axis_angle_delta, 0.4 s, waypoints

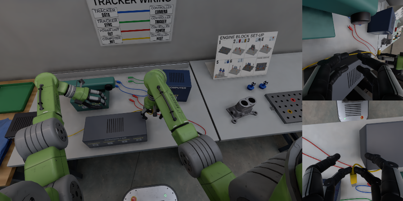R 486 -58 987, -5 3 -100, 4 100 3, 59, tips 18 -38 146, 18 37 147, -18 8 143, -18 -8 142. L 571 205 1015, 3 -70 -71, -8 -71 70, 18, tips 18 17 146, 18 -17 147, -18 -18 147, -18 18 147. Base. Head -6 55. Camera 106 -6 1664, 57 -6 -82, -11 -99 0

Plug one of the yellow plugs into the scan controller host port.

right position: -5.0 -5.9 -4.4; rotation: -0.16 0.99 0.04 0.9; gripper: 5.8; thumb: 0.0 0.0 0.0; middle: 0.0 -1.5 -0.8; ring: 0.0 1.5 -0.7
left position: 0.0 0.0 0.0; rotation: 0.41 -0.75 -0.52 0.5; gripper: 1.9; thumb: 0.0 -0.1 0.1; index: 0.0 0.0 0.0; middle: 0.0 0.0 0.0; ring: 0.0 0.0 0.0
base: 0.0 -0.1 0.0
head: 0.0 -0.1
